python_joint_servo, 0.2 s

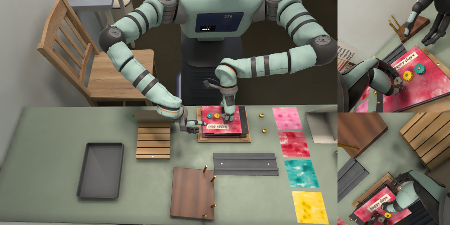R joints 111 61 -105 95 143 -54 141, 563 -85 90, 0 90 -43, 1 -43 -90, 50, tips 12 8 104, 20 70 105, 5 70 105. L joints 111 38 -93 113 93 -104 151, 503 20 72, 0 0 -100, -97 -25 0, 19, tips 13 -21 104, 20 -53 105, 5 -53 105. Torso joints 150. Base. Camera 892 -164 883, -45 -6 -89, -2 100 -5
right.servo_j([1.936, 1.067, -1.832, 1.655, 2.495, -0.946, 2.469])
right.gripper.move(0.050)
right.move_thumb(0.012, 0.008, 0.104)
right.move_index(0.020, 0.070, 0.105)
right.move_middle(0.005, 0.070, 0.105)
left.servo_j([1.939, 0.671, -1.623, 1.976, 1.615, -1.818, 2.628])
left.gripper.move(0.019)
left.move_thumb(0.013, -0.021, 0.104)
left.move_index(0.020, -0.053, 0.105)
left.move_middle(0.005, -0.053, 0.105)
torso.move(0.150)
base.move(0.000, 0.000, 0.000)

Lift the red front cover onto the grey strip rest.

right.move_middle(0.005, 0.071, 0.106)
left.servo_j([1.937, 0.670, -1.624, 1.976, 1.614, -1.817, 2.629])
left.gripper.move(0.004)
left.move_thumb(0.013, -0.026, 0.104)
left.move_index(0.020, -0.052, 0.104)
left.move_middle(0.005, -0.050, 0.105)
